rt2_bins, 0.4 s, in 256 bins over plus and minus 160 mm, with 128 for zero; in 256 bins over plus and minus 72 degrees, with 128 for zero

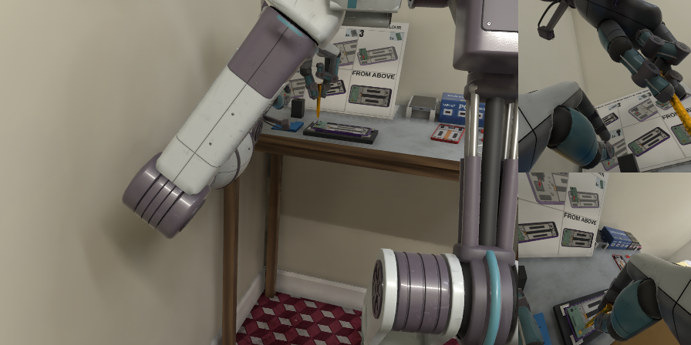R 585 258 937, 1 -9 -100, 47 -88 8, 0, tips 24 46 153, 26 69 155, 9 56 79. L 672 355 903, 88 -31 -36, -41 -10 -91, 0, tips 22 -45 154, 25 -71 155, 9 -54 93. Base. Camera -818 214 1254, 92 13 -37, 15 -99 3

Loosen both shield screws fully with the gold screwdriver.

0 128 129 128 128 128 102 255 128 128 128 128 128 128 128 128 128 128 128 128 128 128 128 254 128 128 128 128 128 128 128 128 128 128 128 128
